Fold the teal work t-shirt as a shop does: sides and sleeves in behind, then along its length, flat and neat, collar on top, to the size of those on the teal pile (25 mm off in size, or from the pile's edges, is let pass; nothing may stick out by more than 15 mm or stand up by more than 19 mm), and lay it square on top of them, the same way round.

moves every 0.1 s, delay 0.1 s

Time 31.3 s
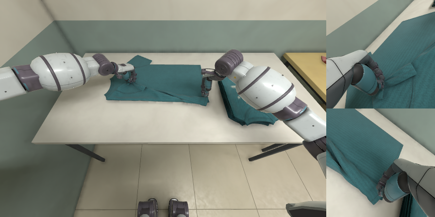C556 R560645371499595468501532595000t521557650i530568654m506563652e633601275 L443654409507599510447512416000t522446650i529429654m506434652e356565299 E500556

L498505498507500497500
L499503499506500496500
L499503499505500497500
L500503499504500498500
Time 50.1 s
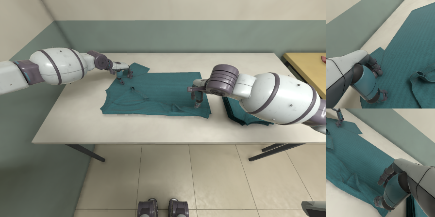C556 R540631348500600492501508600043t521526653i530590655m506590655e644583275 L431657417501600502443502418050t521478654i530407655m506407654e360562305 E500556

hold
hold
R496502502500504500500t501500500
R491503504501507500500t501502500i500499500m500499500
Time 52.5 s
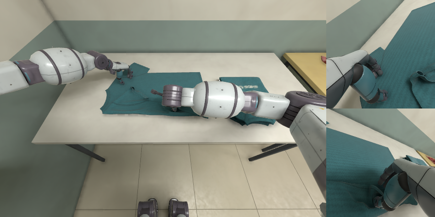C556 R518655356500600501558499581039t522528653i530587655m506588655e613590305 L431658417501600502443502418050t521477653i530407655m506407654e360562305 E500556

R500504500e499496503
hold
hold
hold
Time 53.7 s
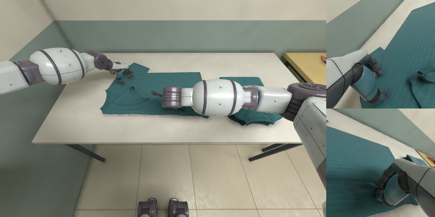C556 R518656357501600502558498581003t523551648i530571651m506577652e613583309 L431658417501600502443502418050t521477653i530407655m506407654e360562305 E500556

R501500501t500507498i499493498e500489505
R501499501t501509498i499491498m500496500e500489505 Lt500500501
R501500501t501510497i499490497m500496500e500490505
Rt501511497i500489497m500496500e499490505
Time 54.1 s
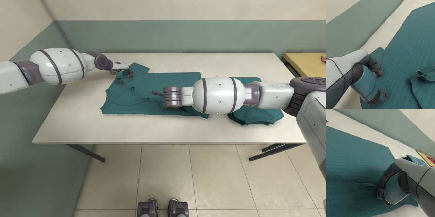C556 R519656358501600502558498581000t523552649i529571653m506572652e613578311 L431658417501600502443502418050t521478653i530407655m506407654e360562305 E500556

R500500501t501512496i500487496m500496499e499490504
R500500502m500496499e499491504
Rt502513495i500486495m500496499
Rt502514495i499486495m500496499
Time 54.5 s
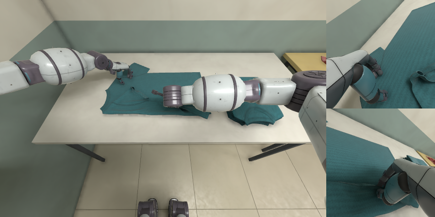C556 R519656358501600501558498581000t522552650i530571653m506570652e613575313 L431658417501600502443502418050t521477653i530407655m506407654e361562305 E500556

R500499500i499485495
hold
Rt502515494i500484494m501496499
Rt502516494
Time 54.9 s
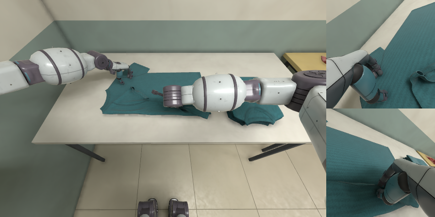C556 R519656358501600501558498581000t522552650i530570654m506568652e613575313 L431658417501600502443502418050t521477653i530407655m506407654e360562305 E500556

hold
Ri499484494
Rt502516494m500495498
hold
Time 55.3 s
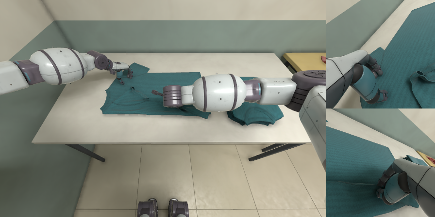C556 R519656358501600501558498581000t522552650i530570654m506568653e613575313 L431658417501600502443502418050t521477653i530407655m506407654e360562305 E500556

R500499500
R500497499499498501500t502517493
R501495499499497502500
R502493499499496501500i499483493
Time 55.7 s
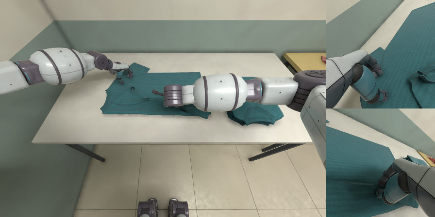C556 R519654357500600501556499583000t522552650i530570654m506568652e614574312 L431658417501600502443502418050t521477653i530407655m506407654e361562305 E500556

R502491498498494501500
R502490497497493502500
R502490497497493502500
R503490498497492502500
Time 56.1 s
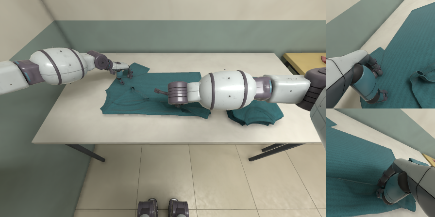C556 R520650356498600497548503588000t522552650i531570654m506567652e619570310 L431658417501600502443502418050t521477653i530407655m506407654e361562305 E500556

R503489499497491502500
R504489499496491501500
R503489499496490501500
R503489500496490502500
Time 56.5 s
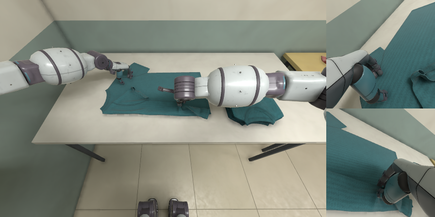C556 R521645355497600492535509593000t522552650i531570654m506567652e624565307 L431658417501600502443502418050t521477653i530407655m506407654e360562305 E500556

R504489500496490502500
R504489500496489501500
R504490501496489501500
R503492501496490501500
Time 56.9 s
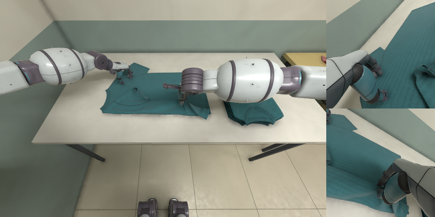C556 R523641355498599486519514597000t522552650i531570654m506567652e629560304 L431658417501600502443502418050t521477653i530407655m506407654e360562305 E500556

R503492501496490501500
R503493501497491501500
R503494501497493501500
R503495501498494501500
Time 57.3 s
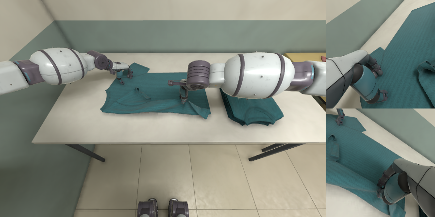C556 R524637354499598481505519598000t522552650i531570654m506567652e632557302 L431658417501600502443502418050t521477653i530407655m506407654e360562305 E500556

R502497501499495500500 Lt501500500
R500499501499498500500
hold
hold
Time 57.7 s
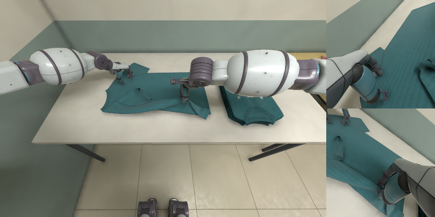C556 R525637355500598479501521598000t522552650i531570654m506567652e633556301 L431658417501600502443502418050t522477653i530407655m506407654e361562305 E500556

hold
hold
hold
hold
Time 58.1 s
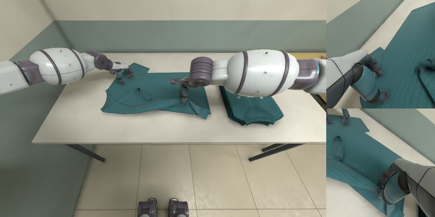C556 R525637355500598479501521598000t522552650i531570654m506567652e633556301 L431658417501600502443502418050t522477653i530407655m506407654e360562305 E500556

Lt500500501
hold
hold
hold
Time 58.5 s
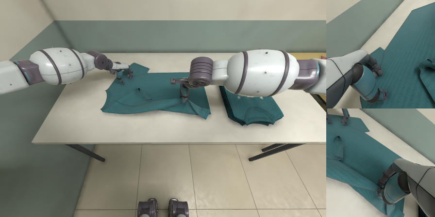C556 R525637355500598479501521598000t522552650i531570654m506567652e633556301 L431658417501600502443502418049t521477654i530407655m506407654e360562305 E500556

hold
Lt500500499
hold
hold
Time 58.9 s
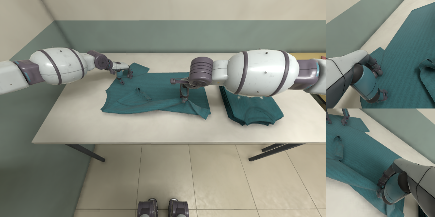C556 R525637355500598479501521598000t522552650i531570654m506567652e633556301 L431658417501600502443502418049t521477653i530407655m506407654e361562305 E500556

hold
R499501503499497499500
R498501507497495498500
R497502511496493496500
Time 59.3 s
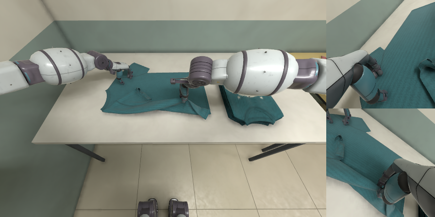C556 R524637356502597477498523597000t522552650i531570654m506567652e632556302 L431658417501600502443502418050t521477653i530407655m506407654e360562305 E500556

R496503512496492496500
R496505513496491495500
R496505513495490495500e484493515
R495506513495490495500 Lt500500501
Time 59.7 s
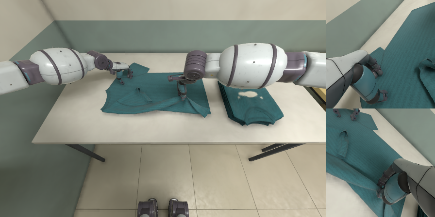C556 R523638361513595471487530594000t522552650i531570654m506567652e626553308 L431658417501600502443502418050t521477653i530407655m506407654e360562305 E500556

R495507513495490495500
R496508512495490495500
R497508511495491495500
R497510510495491495500
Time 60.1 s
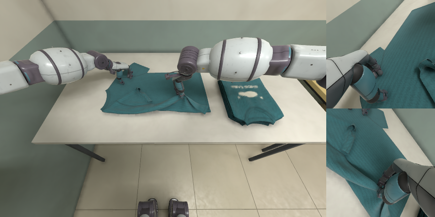C556 R522642366524591467476539589000t522552650i531570654m506567652e618553314 L431657417501600502443502418049t521477654i530407655m506407654e360562305 E500556

R496511509496491496500
R497511507496493497500 Lt501501500
R497511506497494497500
R498511505498494497500
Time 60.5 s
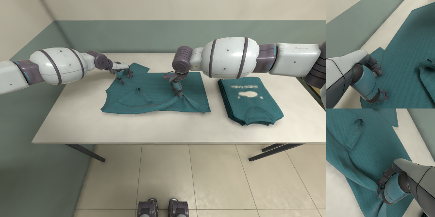C556 R521646369533587464468546583000t522552650i531570654m506567652e612554318 L431657417501600502443502418050t521477654i530407655m506407654e360562305 E500556

R498511504498495497500
R499510503498496498500 Lt500501499
R499507502499497499500
R499504502
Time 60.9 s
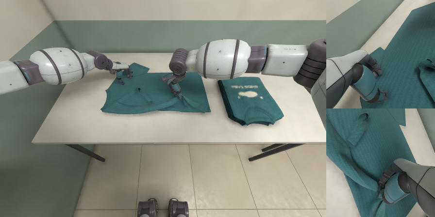C556 R521650370538585464464549579000t522552650i531570654m506567652e609555320 L431658417501600502443502418050t521478653i530407655m506407654e361562304 E500556

hold
hold
Lt500500501
hold
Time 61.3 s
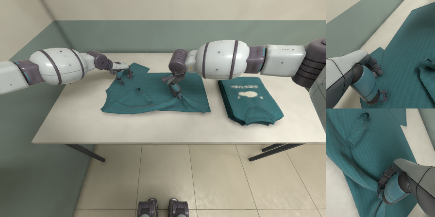C556 R521650370538585465464549579000t522552650i531570654m506567652e609556320 L431658417501600502443502418050t521478653i530407655m506407654e360562305 E500556

R500500500499500499500
hold
R500500500500500500500 Lt501500500
hold
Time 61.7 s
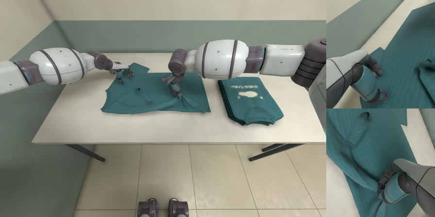C556 R521650370539585464465550579000t522552650i531570654m506567652e608555320 L431658417501600502443502418050t521477653i530407655m506407654e360562305 E500556

hold
hold
hold
hold
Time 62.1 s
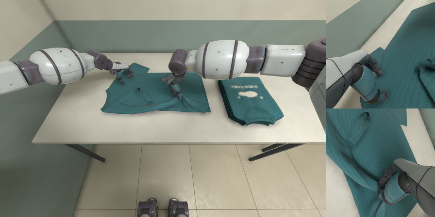C556 R521650370539585464464550579000t522552650i531570654m506567652e608555320 L431658417501600502443502418050t521477653i530407655m506407654e360562305 E500556

hold
hold
hold
hold
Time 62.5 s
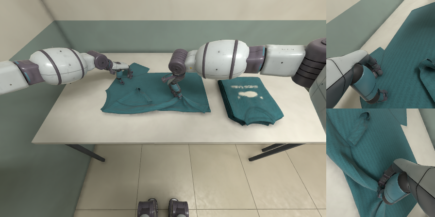C556 R521650370539585464464550579000t522552650i531570654m506567652e608555320 L431658417501600502443502418050t521477653i530407655m506407654e360562305 E500556

hold
hold
hold
L500499500
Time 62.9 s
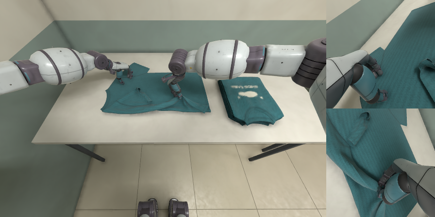C556 R521650370539585464464550579000t522552650i531570654m506567652e608555320 L431658417501600502443502418050t521477653i530407655m506407654e360562305 E500556

L500496500
L500492500
L501490500t499500500
L501489499500501500500
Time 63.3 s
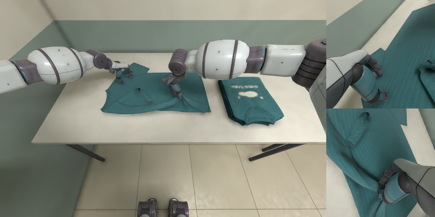C556 R521650370539585464464550579000t522552650i531570654m506567652e608555320 L431655416501600502443503418050t522477653i530407655m506407654e360561304 E500556

L502489498
L502490498500501500500
L503491497
L505492495500502500500
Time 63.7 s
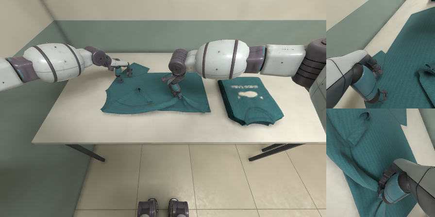C556 R521650370539585464464550579000t522552650i531570654m506567652e608555320 L432650415501600502442502418050t521477653i530407655m506407654e358559303 E500556

L508493492500503500500t500499500
L513495486500504500500i500501500
L519495480500505500500t500498500m500501500e496494497
L523495475500505500500t500497500i500502500e496495497
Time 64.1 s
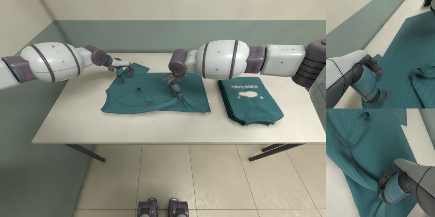C556 R521650370539585464465550579000t522552650i531570654m506567652e609555320 L438648409501600503437503422048t521476653i530408654m506407654e357557302 E500556

L527496472499506499500t500499500i500501500e496496496
R500501500 L527499471499506499500t500498500i500501500
L525497473500506500500t500494499i500504499m500502499
L521498478499505500500t501500500i501500500m501500500
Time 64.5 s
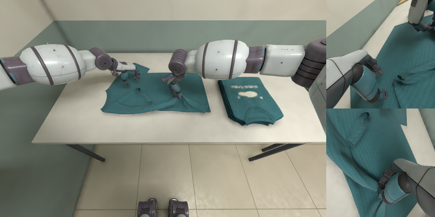C556 R521651370539585464464550579000t522552650i531570654m506567652e608556320 L449646397502600503431503428044t521473653i530410654m506408654e355556300 E500556

L516499484499504500500t500497500i500502500m500502500
L510501490t500503501i500499501m500501501
L505504495500501499500
L502507498500501499500t500502500i500499500
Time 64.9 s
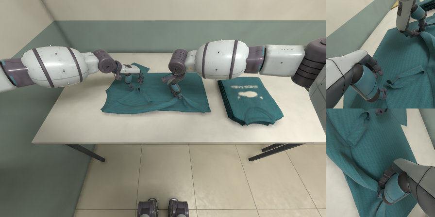C556 R521651370539585464464550579000t522552650i531570654m506567652e608556320 L454647392502600502428503431043t522474654i530410655m506410655e355557300 E500556

L501510498
L501512499500501500500
L501513499e503502503
L501512499
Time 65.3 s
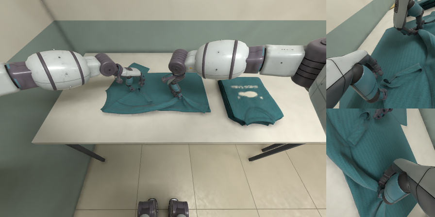C556 R521651370539585464465550579000t522552650i531570654m506567652e608556320 L454652392502600502427503431044t522474653i530410654m506410655e356559300 E500556

L501511499
L500510499
L500509500
hold
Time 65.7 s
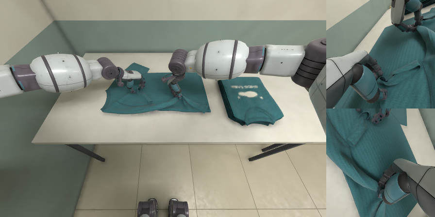C556 R521651370539585464464550579000t522552650i531570654m506567652e608556320 L454656391502600502427503431044t522474653i530410654m506410655e356561301 E500556

hold
hold
hold
L501500501t500498500i500501500m500502500
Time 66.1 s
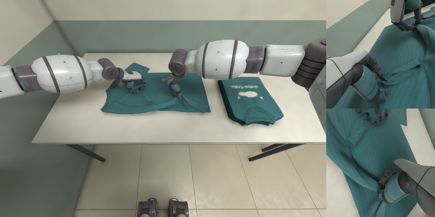C556 R521651370539585464464550579000t522552650i531570654m506567652e608556320 L454656391502600502427503431044t522474653i530410654m506410655e356561301 E500556

Lt500495500i500505500m500505500
L502500502t500495500m500506500
L502500502t500495500i500505500m500506500
L502500501t500496500i500505500m500505500
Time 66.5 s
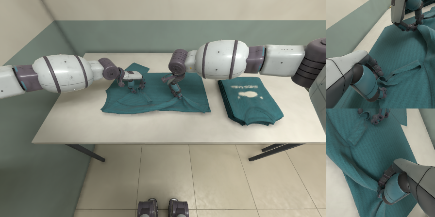C556 R521651370539585464464550579000t522552650i531570654m506567652e608556320 L455656392502600502427503431033t522469653i530415654m506416655e357561301 E500556

L501500501t500496500i500505500m500505500
L501500502t500496500i500505500m500505500
L502501502t500496500i500505500m500505500
L502501501t500496500i500505500m500505500
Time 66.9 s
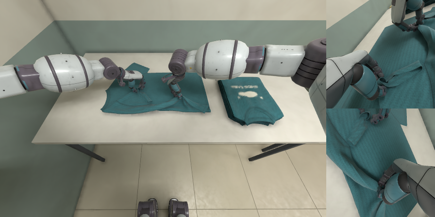C556 R521651370539585464464550579000t522552650i531570654m506567652e608556320 L456656393502600502427503432022t522464653i530421655m506422655e358561302 E500556

L501500501t499496500i500505500m500505500
L501499502t499495500i500505500m500505500
L502500502t500495500i500505500m500505500
L502501502t500495500i500505500m500506500
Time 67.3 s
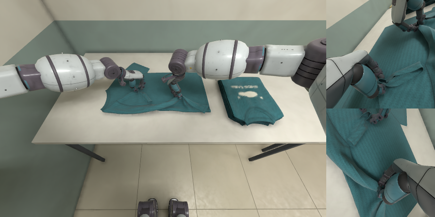C556 R521651370539585464464550579000t522552650i531570654m506567652e608556320 L457656393502600502427503431011t521459653i530427655m506429655e359561303 E500556

Lt500495500i500505500m500506500
L501500501t500495500i500505500m500506500
Lt500495500i500506500m500506500
Lt500495500i500506500m500506500
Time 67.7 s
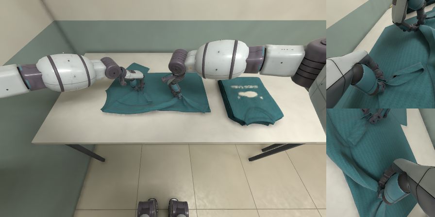C556 R521651370539585464464550579000t522552650i531570654m506567652e608556320 L457656394502600502427503431000t522454654i530433655m506436655e359562303 E500556

Lt500494500i500506499m500504499
Lt500492499
Lt500491497i500507498m500504498
Lt501481493i499514495m501507496
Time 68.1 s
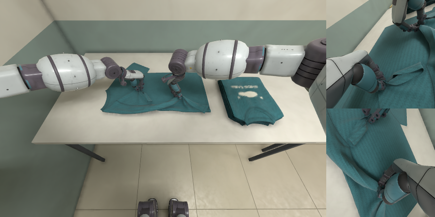C556 R521651370539585464464550579000t522552650i531570654m506567652e608556320 L457656394502600502427503431000t521453655i530434656m506438656e359562303 E500556

L500499500t503472489i498521492m501510495
R500499499500501501500 L499496500499500501500t503469488i498521491m501510495
R500497498501502501500 L498493499498499502500
R500496497501503502500 L498490499498498502500
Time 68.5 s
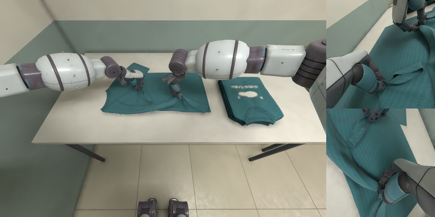C556 R521650370538585464465549580000t522552650i531570654m506567652e609555320 L457655393501600501428501431000t521453654i529435655m506439655e359560303 E500556

R499496496501504502500 L498488498498497502500
R500496495501504502500 L497487497498497502500
R500495495502504503500 L497485497497497502500
R500495494502505503500 L497484496497496503500e498487501
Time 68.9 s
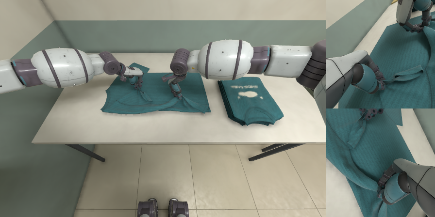C556 R520648368532588464468546583000t522552650i531570654m506567652e612555318 L455649392498600498431497428000t521453654i529435655m506439655e358557303 E500556

R499495493502505503500 L497483495497496503500
R499494491502505503500 L496483493497496503500
R500493491503506504500 L495481493497495503500
R499494489503506504500 L496481492496494503500
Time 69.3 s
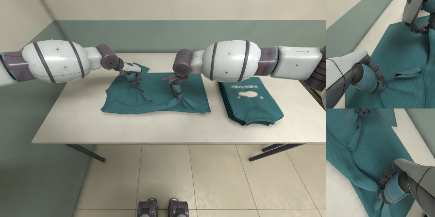C556 R520645364525590465473541587000t522552650i531570654m506567652e617555315 L453641389494600493436491423000t521453654i529435655m506439655e356552302 E500556

R499495488503506504500 L496481491496494502500
R500496488503506503500 L495480489496493502500
R499496487502505503500 L494481489497493502500e495486496
R499497491501503502500 L497488493498496502500
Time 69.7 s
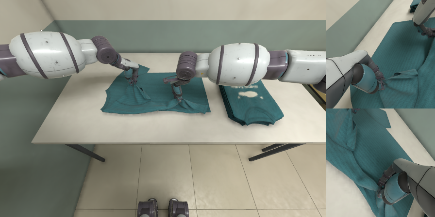C556 R519643359517593467479536591000t522552650i531570654m506567652e621556311 L451633385492599487445485418000t521453654i529435655m506439655e354547300 E500556

hold
R500500501500500500500
hold
hold
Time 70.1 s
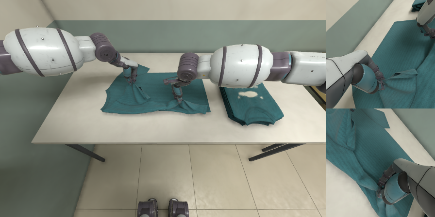C556 R519643358516593468479535591000t522552650i531570654m506567652e622556311 L451632384491599486446484418000t521453654i529435655m506439655e354546300 E500556

hold
hold
hold
hold
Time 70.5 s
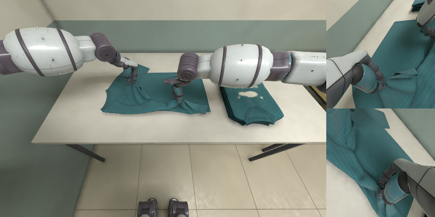C556 R519643358516593468479535591000t522552650i531570654m506567652e622556311 L451631384491599486446484418000t521453654i529435655m506439655e354546301 E500556

hold
hold
R500498492502503502500 L497490492499496500500
R499496483504506504500 L494481484497492501500
